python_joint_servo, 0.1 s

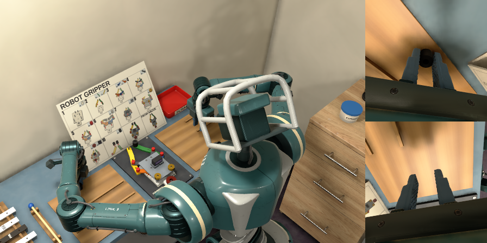R joints 81 54 -83 112 -95 91 -33, 423 -228 109, 0 0 -100, -100 0 0, 28. L joints 76 43 -86 75 -98 81 -109, 544 283 25, 0 0 -100, 62 -79 0, 21. Torso joints 384. Base. Camera -429 694 1386, 51 -49 -71, -67 -74 3
right.servo_j([1.418, 0.949, -1.456, 1.958, -1.659, 1.596, -0.571])
right.gripper.move(0.028)
left.servo_j([1.320, 0.752, -1.506, 1.313, -1.718, 1.418, -1.910])
left.gripper.move(0.021)
torso.move(0.384)
base.move(0.000, 0.000, 0.000)

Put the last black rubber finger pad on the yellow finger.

right.servo_j([1.417, 0.950, -1.456, 1.959, -1.659, 1.596, -0.571])
left.servo_j([1.343, 0.755, -1.498, 1.328, -1.709, 1.446, -1.902])
left.gripper.move(0.012)
